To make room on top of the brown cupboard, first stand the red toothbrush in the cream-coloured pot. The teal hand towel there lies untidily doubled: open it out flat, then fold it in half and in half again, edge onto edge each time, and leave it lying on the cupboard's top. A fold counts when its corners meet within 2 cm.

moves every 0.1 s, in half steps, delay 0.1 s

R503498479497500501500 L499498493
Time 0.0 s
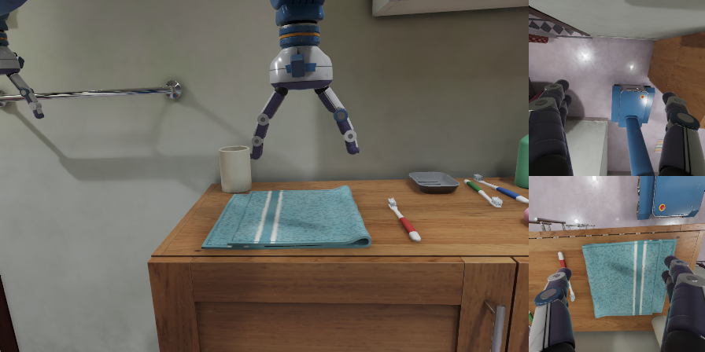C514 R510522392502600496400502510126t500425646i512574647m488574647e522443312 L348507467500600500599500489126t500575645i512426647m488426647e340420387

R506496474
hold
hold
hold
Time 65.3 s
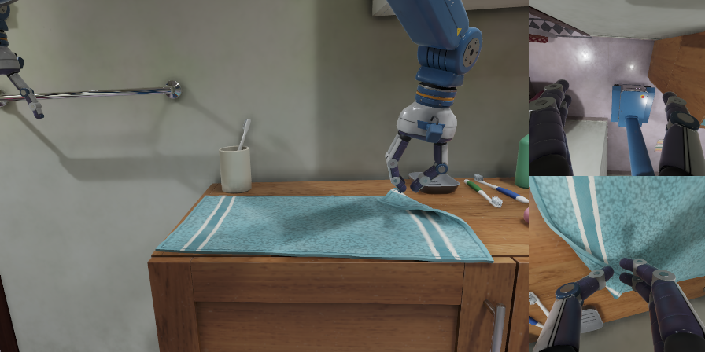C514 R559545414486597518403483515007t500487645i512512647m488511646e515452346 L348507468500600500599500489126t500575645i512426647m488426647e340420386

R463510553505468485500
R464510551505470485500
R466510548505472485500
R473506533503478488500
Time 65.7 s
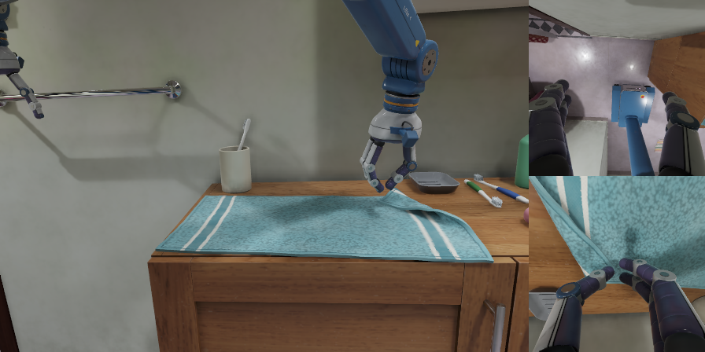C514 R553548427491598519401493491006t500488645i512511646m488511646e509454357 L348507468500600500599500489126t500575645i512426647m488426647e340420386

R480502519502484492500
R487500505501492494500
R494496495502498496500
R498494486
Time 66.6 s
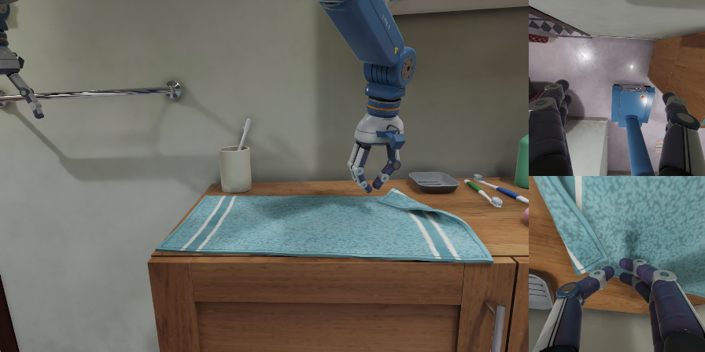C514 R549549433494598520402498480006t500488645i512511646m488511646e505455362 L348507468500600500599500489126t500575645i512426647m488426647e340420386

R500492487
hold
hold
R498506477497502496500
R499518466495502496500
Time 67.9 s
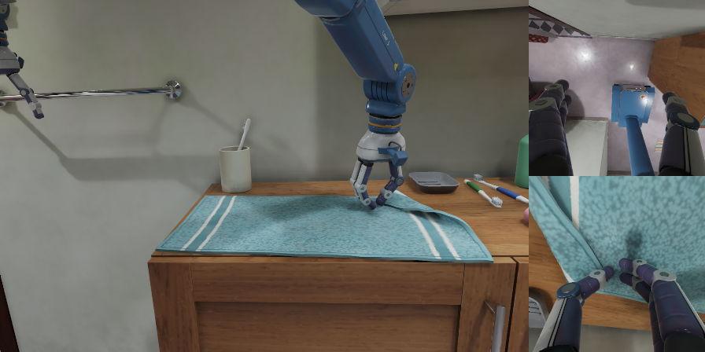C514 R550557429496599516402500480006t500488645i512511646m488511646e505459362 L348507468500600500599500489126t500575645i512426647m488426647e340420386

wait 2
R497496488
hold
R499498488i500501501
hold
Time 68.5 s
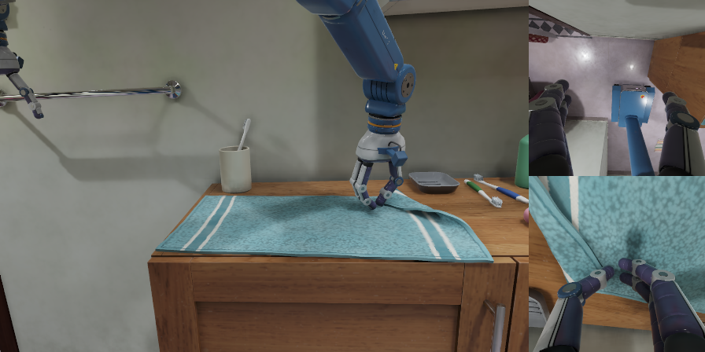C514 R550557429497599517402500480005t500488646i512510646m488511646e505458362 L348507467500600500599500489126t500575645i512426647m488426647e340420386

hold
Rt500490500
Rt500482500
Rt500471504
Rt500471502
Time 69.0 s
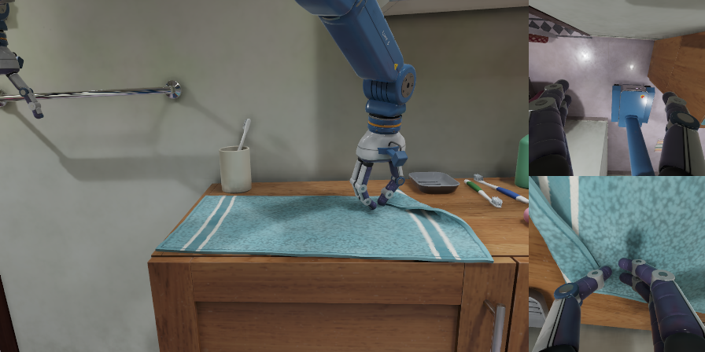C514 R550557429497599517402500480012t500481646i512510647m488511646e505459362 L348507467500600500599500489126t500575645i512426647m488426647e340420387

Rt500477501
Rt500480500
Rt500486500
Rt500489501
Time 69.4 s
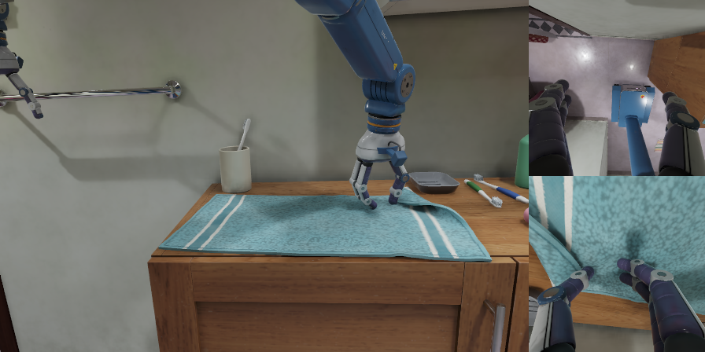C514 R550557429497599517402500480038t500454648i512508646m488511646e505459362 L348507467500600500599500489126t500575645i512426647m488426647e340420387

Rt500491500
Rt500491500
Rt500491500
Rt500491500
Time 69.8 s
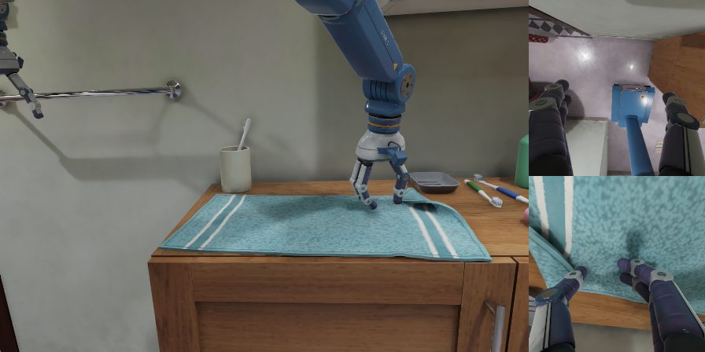C514 R550557429497599517402500480045t500447649i512508646m488511646e505459362 L348507467500600500599500489126t500575645i512426647m488426647e340420387

Rt500491499
Rt500490499
Rt500490498
Rt500490498
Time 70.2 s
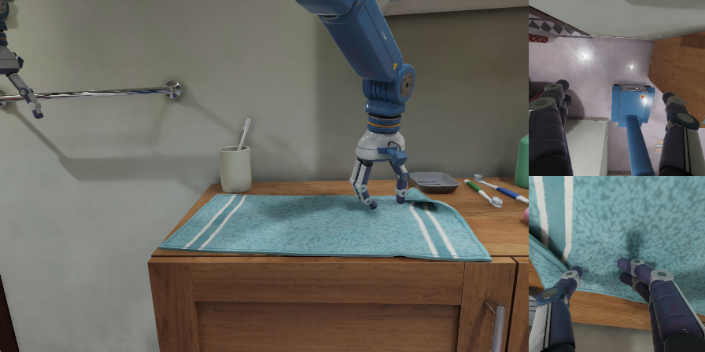C514 R550557430497599517402500480053t500439649i512508646m488511646e505459362 L348507467500600500599500489126t500575645i512426647m488426647e340420386

Rt500490497
Rt500491498
Rt500492498
hold
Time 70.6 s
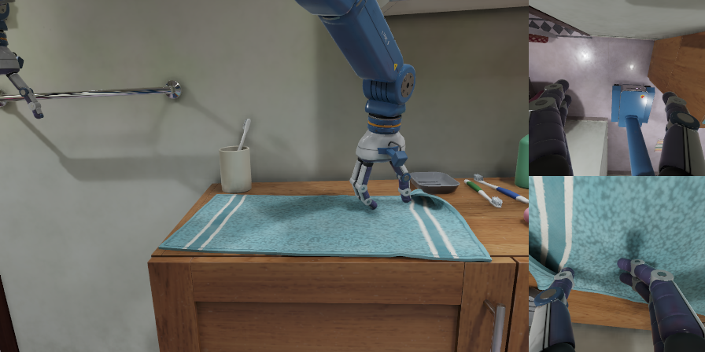C514 R550557430497599517402500480066t500427646i512509646m488511646e505459362 L348507467500600500599500489126t500575645i512426647m488426647e340420386

Rt500498499
hold
hold
R499472484t500513500i500514500m500512500
R506448478500506500500t500514500
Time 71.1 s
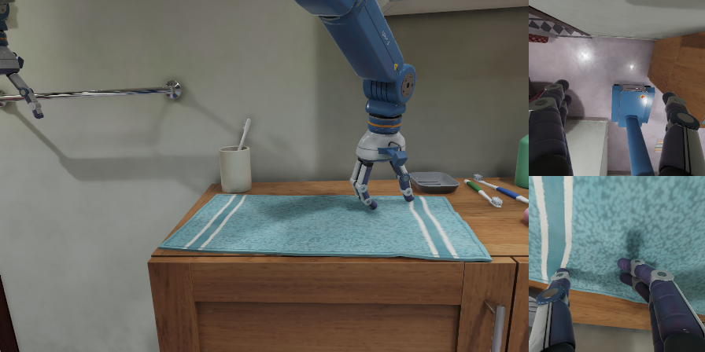C514 R550557430497599517402500480070t500423645i512509646m488511646e505459362 L348507467500600500599500489126t500575645i512426647m488426647e340420386

R526434459502518501500t500512500
R546440438501530503500t500515499
R563462420502538505500t500521500
R572486411502538505500t500520500
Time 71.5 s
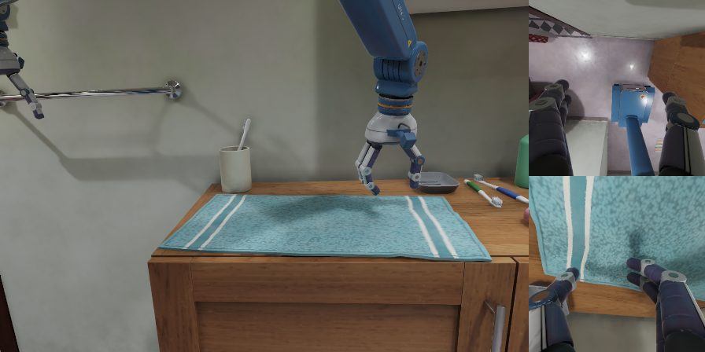C514 R555547424497598518400499491066t500439646i512522646m488522647e510451355 L348507468500600500599500489126t500575645i512426647m488426647e340420387

R575498410502538505500t500516500
R569500418501534503500t500512500
R550498433501528503500t500512500
R532496449500520500500t500512500
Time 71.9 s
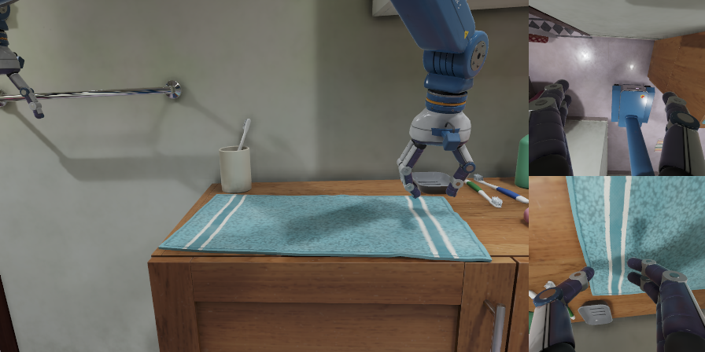C514 R570547409498598521401494516045t500461646i512523646m488523647e517454344 L349507468500600500599500489126t500575645i512426647m488426647e340420387

R513494469500510500500t500512500
Rt500511497i500492498m500492498
Rt500505500i500501500m500501500
Rm500501500
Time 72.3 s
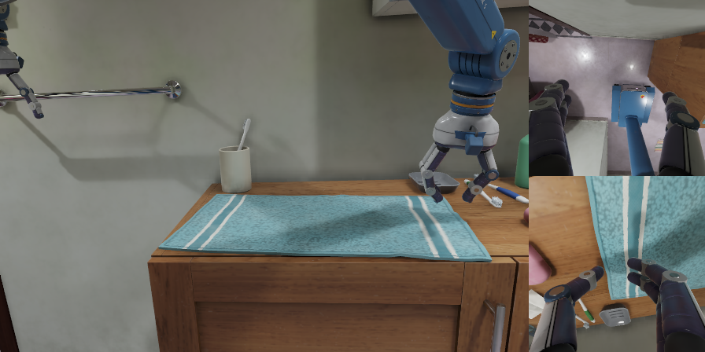C514 R576547404499598522403493525026t500476645i512520646m488520646e518456341 L348507468500600500599500489126t500575645i512426647m488426647e340420387

Rt500499501i500504501m500504501
hold
R491492487
hold
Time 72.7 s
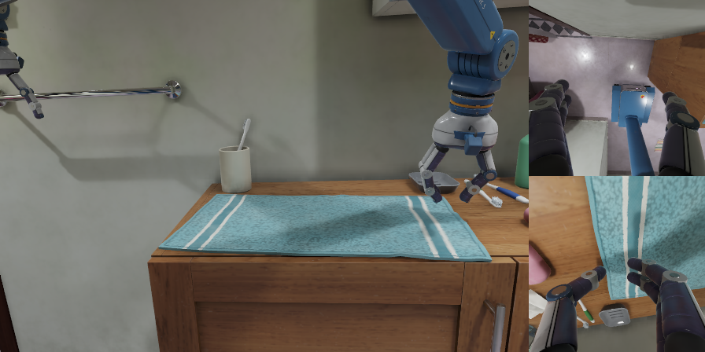C514 R576547404499598522403493524029t500476646i512523646m488523646e518456341 L348507468500600500599500489126t500575645i512426647m488426647e340420386

hold
hold
R495510487
R495528487
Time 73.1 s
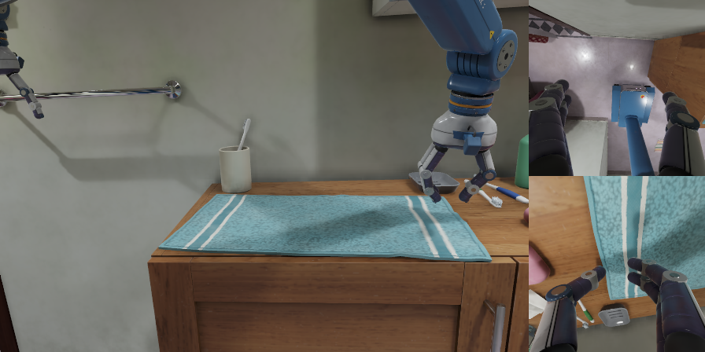C514 R575547404499598522403493524030t500476645i512523646m488523647e518456341 L348507468500600500599500489126t500575645i512426647m488426647e340420386

R496534489
R496530489
R494522488
R492516489
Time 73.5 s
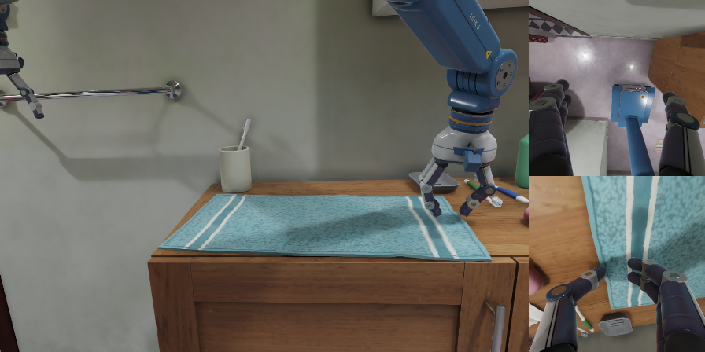C514 R576555404498598521403493525030t500476645i512523646m488523647e517462346 L348507468500600500599500489126t500575645i512426647m488426647e340420386

hold
R493496488
hold
hold
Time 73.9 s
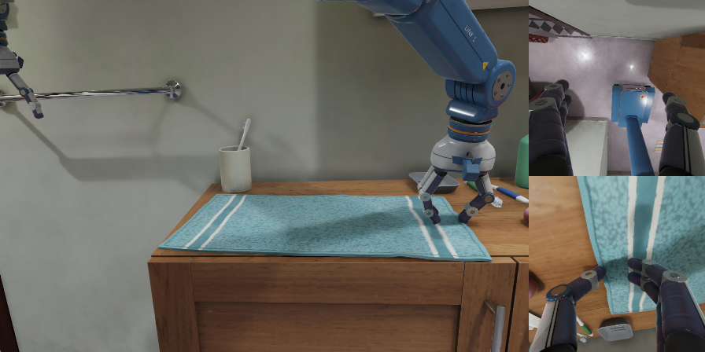C514 R576557404499598522403493524030t500476645i512523646m488523647e516464346 L348507467500600500599500489126t500575645i512426647m488426647e340420386

R493496488t500504500i500495500m500495500
R493498488
Rt500504500m500495500
Rt500504500i500495500m500495500
Rt500504500i500495500m500495500
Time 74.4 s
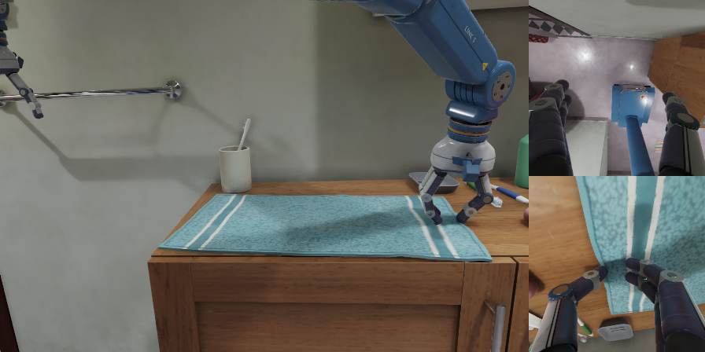C514 R576557404499598522403493524022t500480645i512520646m488519647e516464347 L348507467500600500599500489126t500575645i512426647m488426647e340420387

Rm500495500
Rt500504501i500495500m500495500
Ri500495500m500495500
Rt500504500i500495500m500495500
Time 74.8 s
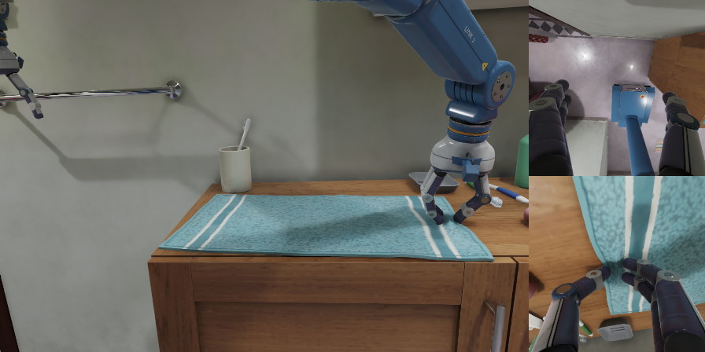C514 R576557404499598522403493524013t500484645i512515647m488513647e516464347 L348507467500600500599500489126t500575645i512426647m488426647e340420387

Rt500505500i500495500m500495500
Rt500505500i500495500m500495500
Rt500505500i500495500m500494500
Rt500505500i500495500m500494500
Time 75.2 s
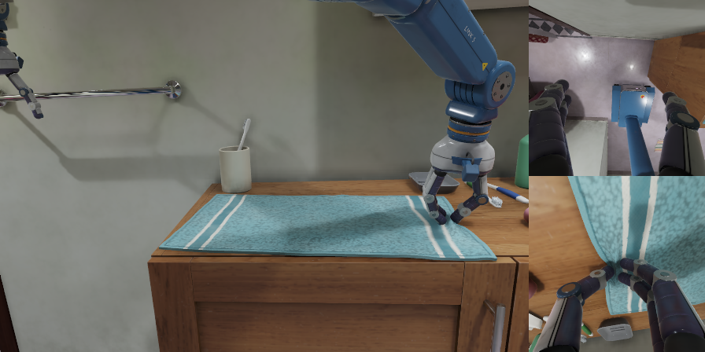C514 R576557404499598522403493524004t500488646i512512647m488508647e516464347 L348507467500600500599500489126t500575645i512426647m488426647e340420387

Rt500506500i500494500m500493500
Rt500502499i500498499m500497498
Rt500515493i500488495m500487494
R495498487t500526485i500479490m500478488
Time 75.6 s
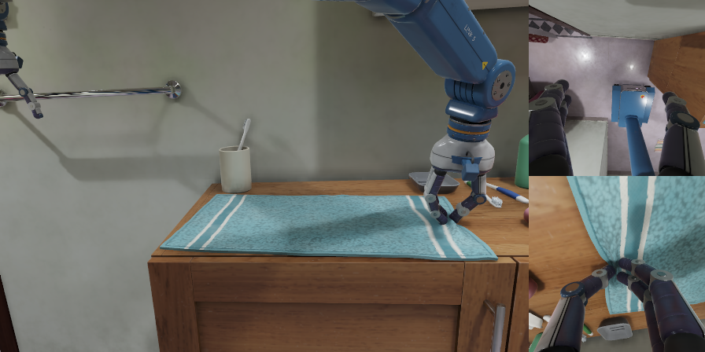C514 R576557404499598522403493524002t500489647i512510647m488507648e516464347 L348507467500600500599500489126t500575645i512426647m488426647e340420387

R495484487497502496500t500533479i500473486m500471484
R492468485497502492500
R485460486495502482500
R473458487493502472500
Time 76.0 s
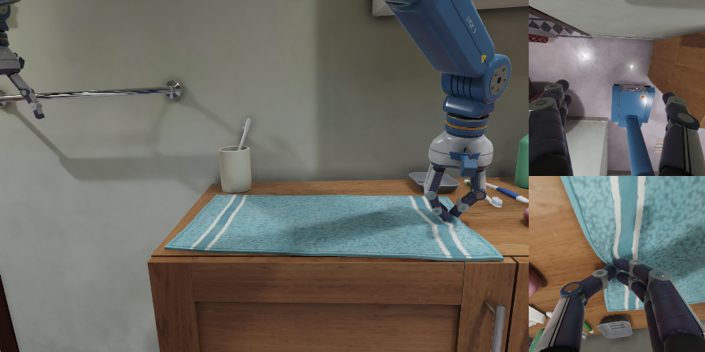C514 R575554404504598520403499525000t500490646i512506646m488506648e518456342 L349507468500600500599500489126t500575645i512426647m488426647e340420387

R466456488492502465500
R463454489491500463500
R465458490490500462500i500478488
R469462490491500464500m500472484
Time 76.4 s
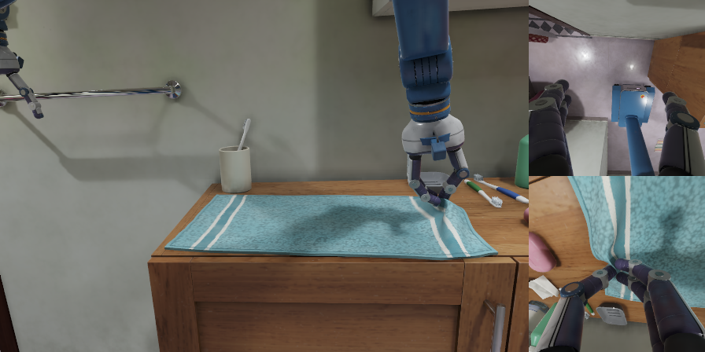C514 R569547405525595516405521524000t500490646i512506646m488506648e520448333 L348507467500600500599500489126t500575645i512426647m488426647e340420387

R477470489493500474500
R485478486495500482500
R494488486498502490500
hold
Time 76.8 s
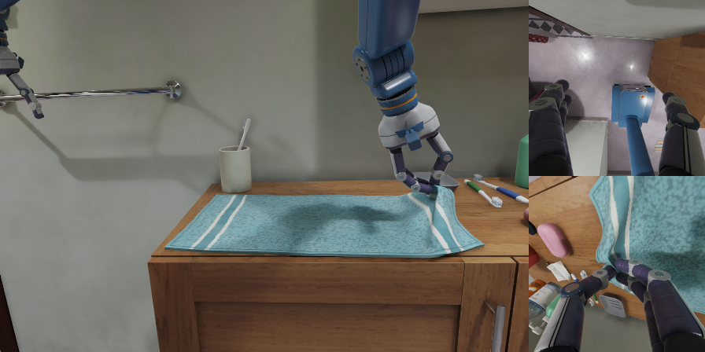C514 R566542406541590513410538523000t500490646i512505646m488506648e520444330 L348507468500600500599500489126t500575645i512426647m488426647e340420387

R499494484
hold
hold
hold
hold
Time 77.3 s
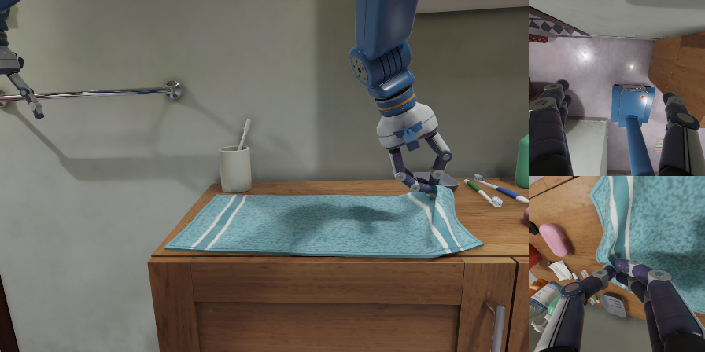C514 R566542406542590513411538524000t500490646i512505646m488506648e519444330 L348507468500600500599500489126t500575645i512426647m488426647e340420386

R501494485
R502494483
hold
hold
hold
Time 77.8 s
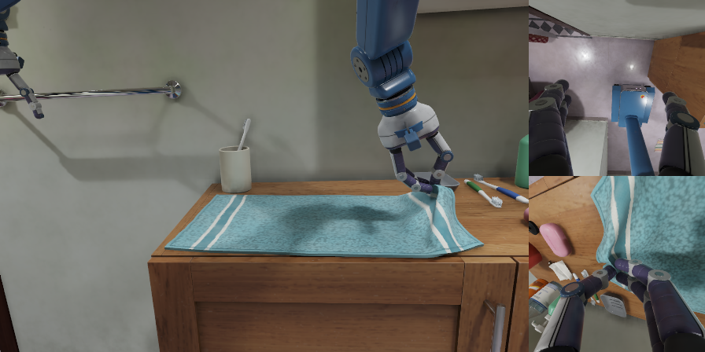C514 R566542406542590513411538524000t500490646i512505646m488506648e519444330 L348507468500600500599500489126t500575645i512426647m488426647e340420386

R488502488499500493500
R474510490496500485500
R458518495493500477500
R445524498492500470500
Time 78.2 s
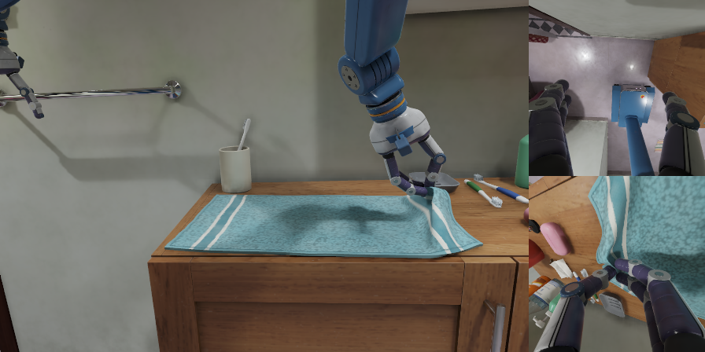C514 R563544407548587512414545523000t500490646i512505646m488505648e519443332 L348507467500600500599500489126t500575645i512426647m488426647e340420386

R437528503492500465500
R429526505492500465500
R422504509494500471500
R415480510495500473500
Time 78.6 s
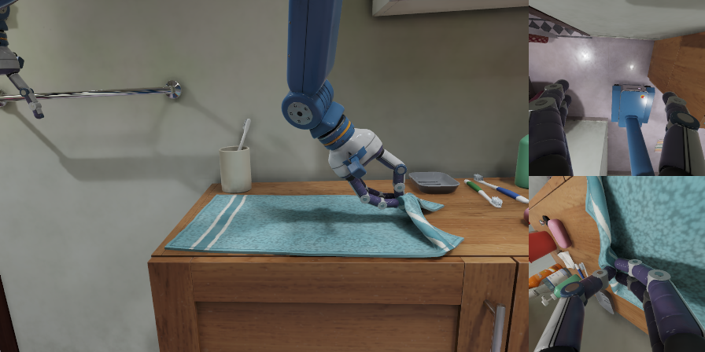C514 R550549409567574508427565520000t500491646i512505646m488505647e509440350 L348507468500600500599500489126t500575645i512426647m488426647e340420386

R412460511497502479500
R415454510497502483500m500479487
R414452512496500485500m500487491
R416454513496500485500m500487492
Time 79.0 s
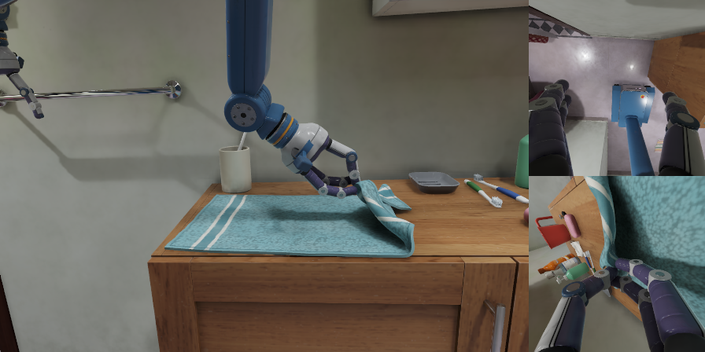C514 R530541413578562506438576518000t500493645i512506645m488493642e486431369 L348507467500600500599500489126t500575645i512426647m488426647e340420386

R413466514
R408482515
R405498516500500504500
R404510515502500510500
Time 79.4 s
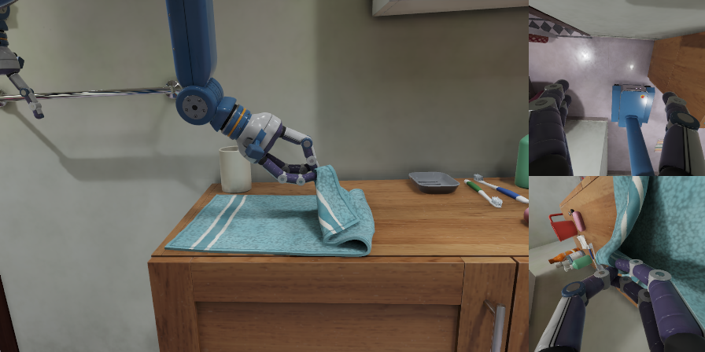C514 R513537417581559506441579517000t500493645i512506645m488492642e468427375 L348507468500600500599500489126t500575645i512426647m488426647e340420386

R406516515503500512500
R410518516503500512500
R412524517503500512500
R416530517502500514500
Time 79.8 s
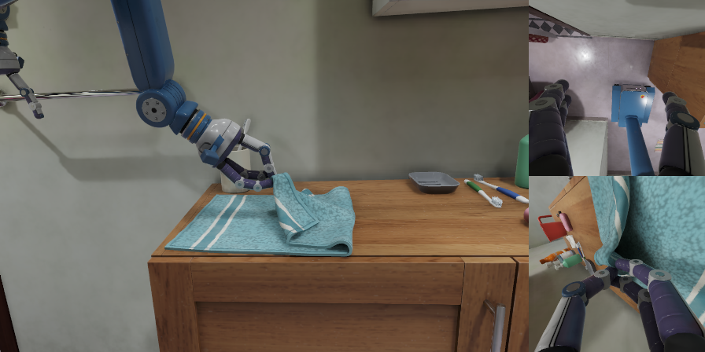C514 R494541420577564506436575519000t500493645i512506645m488492642e446427380 L348507468500600500599500489126t500575645i512426647m488426647e340420386

R421538513503498517500
R428540512505498518500
R443536508504500515500
R459524507501500512500
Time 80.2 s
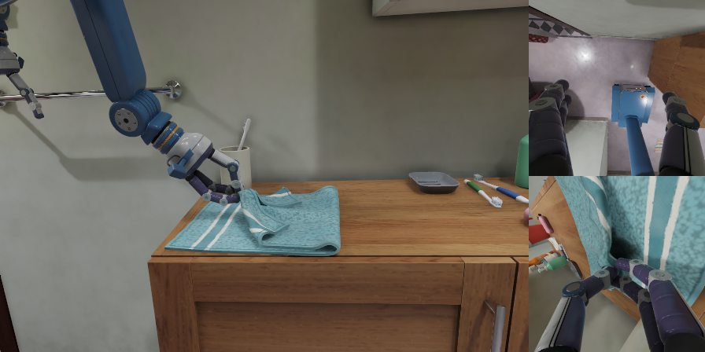C514 R478549423570571508429568520000t500493645i512506645m488492642e431432381 L348507468500600500599500489126t500575645i512426647m488426647e340420386

R479512503
hold
hold
hold
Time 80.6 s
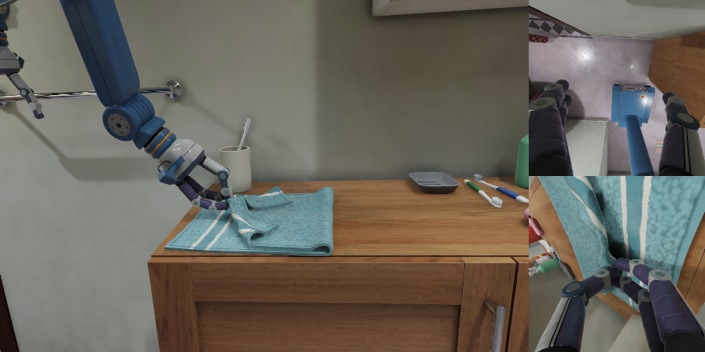C514 R475551424568573508427565520000t500494645i512506645m488492642e428434381 L348507468500600500599500489126t500575645i512426647m488426647e340420386

R500498496502500501500
hold
hold
R487500500499500506500
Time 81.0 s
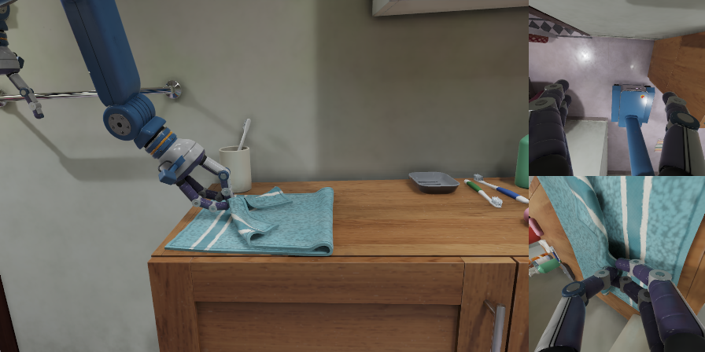C514 R475551424567573508427565521000t500494645i512506645m488492642e428434381 L348507468500600500599500489126t500575645i512426647m488426647e340420386

R471502504497502512500
R459502507495504515500
R454504507494504517500
R459504507494502517500
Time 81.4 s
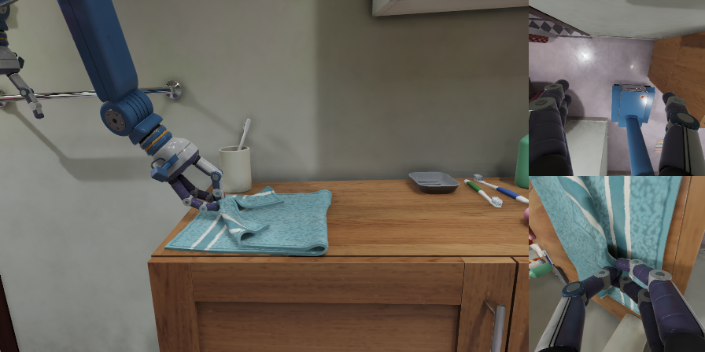C514 R469552425562579504422560520000t500494645i512506645m488492642e427433381 L348507468500600500599500489126t500575645i512426647m488426647e340420386

R470502503496502513500
R485500499
R493500497
hold
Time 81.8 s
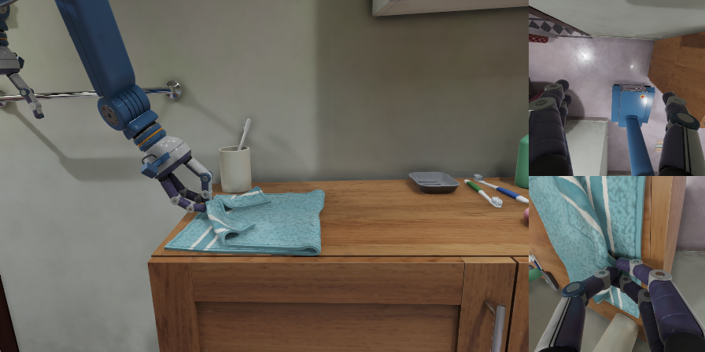C514 R464553426556583501419554520000t500494645i512506646m488492642e425433380 L348507468500600500599500489126t500575645i512426647m488426647e340420386

hold
R499498497
Rt500528481
Rt500518488i500486493m500497496
Rt500499497i500503499m500516502
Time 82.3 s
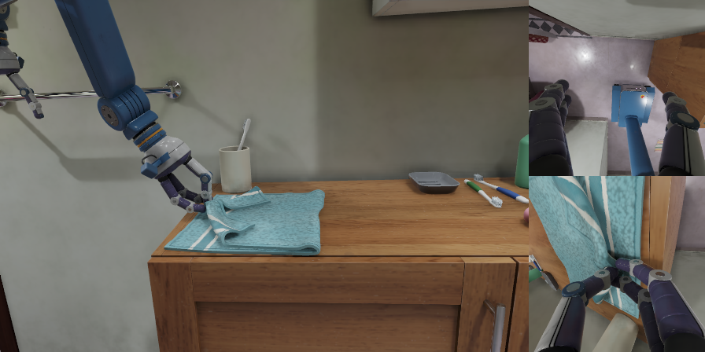C514 R464553426556583501418554520000t500494645i512506646m488492642e425433380 L348507468500600500599500489126t500575645i512426647m488426647e340420386

Rt500484501i500515501m500524504
Rt500481501i500517501
Rt500481502i500516501m500522504
Rt500492501i500507501m500513502
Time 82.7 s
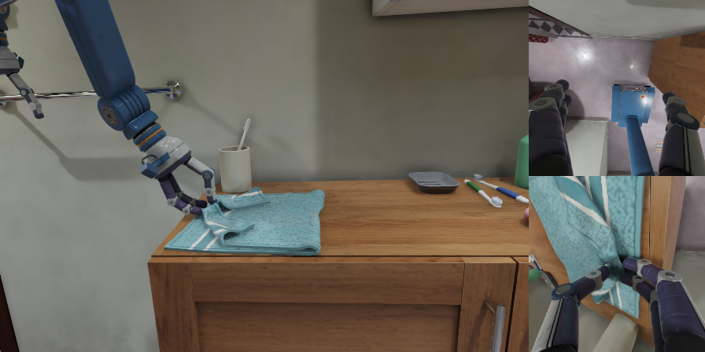C514 R464553426556583501418554520020t500479645i512519646m488513646e425433380 L348507468500600500599500489126t500575645i512426647m488426647e340420386

Rt500499500
Ri500499500
Rm500501500
hold
hold
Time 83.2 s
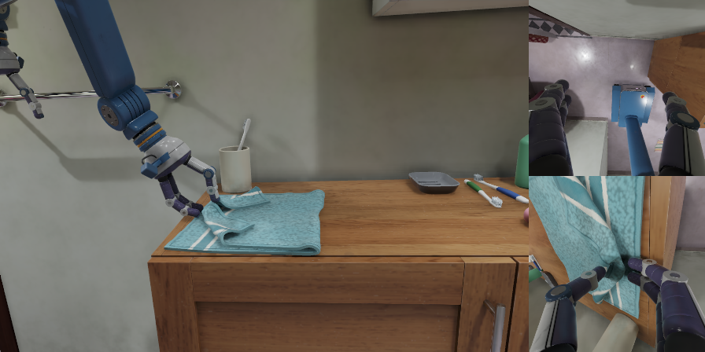C514 R464553426556583501418554520030t500476645i512523646m488523647e425433380 L348507468500600500599500489126t500575645i512426647m488426647e340420386

R497496496499500502500
R497482496501500507500
R500468496504500515500
R507460490506508521500
R516460485507520521500
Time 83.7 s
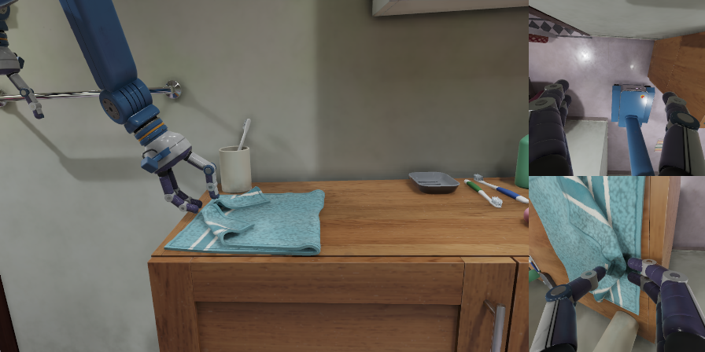C514 R463550426551586502416550521030t500476645i512523646m488523647e427430379 L348507468500600500599500489126t500575645i512426647m488426647e340420386

R523466480509528522500
R529474476508532520500
R533482474506534519500
R534490472506536519500
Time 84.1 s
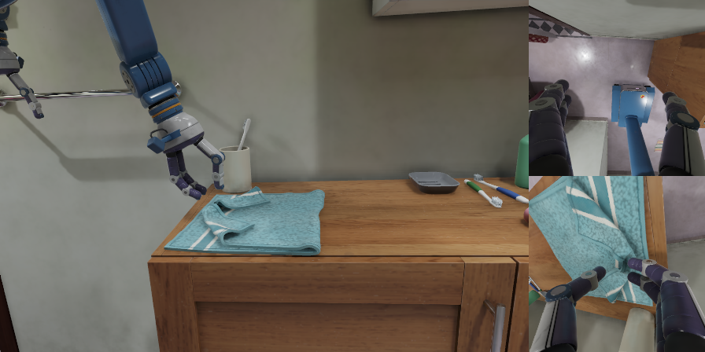C514 R467544423538593500414535538030t500476645i512523646m488523647e438420375 L348507468500600500599500489126t500575645i512426647m488426647e340420387

R535498470507534517500
R535502468507534517500
R535504468507534517500
R536506466507534517500
